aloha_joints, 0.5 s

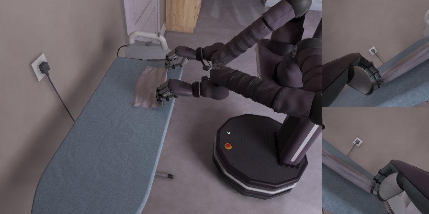R joints -80 79 -44 102 59 -38 -2, 625 138 911, 66 5 -75, 74 6 67, 0, tips 18 41 138, 18 53 142, 5 44 139, -12 42 136, -27 45 121. L joints 90 64 82 129 5 -43 -87, 610 370 912, 66 6 -75, -74 -7 -66, 0, tips 15 -38 138, 21 -51 141, 5 -48 140, -13 -45 136, -28 -47 121. Torso joints 530. Camera 437 1115 1622, 16 -69 -71, -97 -22 -1
[1.576, 1.114, 1.424, 2.249, 0.083, -0.742, -1.510, 0.00, 0.015, -0.038, 0.138, 0.021, -0.051, 0.141, 0.005, -0.048, 0.140, -0.013, -0.045, 0.136, -0.028, -0.047, 0.121, -1.391, 1.376, -0.768, 1.786, 1.036, -0.658, -0.034, 0.00, 0.018, 0.041, 0.138, 0.018, 0.053, 0.142, 0.005, 0.044, 0.139, -0.012, 0.042, 0.136, -0.027, 0.045, 0.121, 0.530]

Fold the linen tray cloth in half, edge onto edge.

[1.536, 0.979, 1.446, 2.205, 0.251, -0.704, -1.506, 0.00, 0.017, -0.052, 0.133, 0.020, -0.040, 0.136, 0.005, -0.045, 0.138, -0.013, -0.045, 0.136, -0.028, -0.047, 0.121, -1.386, 1.283, -0.795, 1.780, 1.039, -0.556, -0.117, 0.00, 0.019, 0.069, 0.124, 0.018, 0.030, 0.131, 0.004, 0.038, 0.135, -0.012, 0.043, 0.136, -0.027, 0.046, 0.121, 0.530]
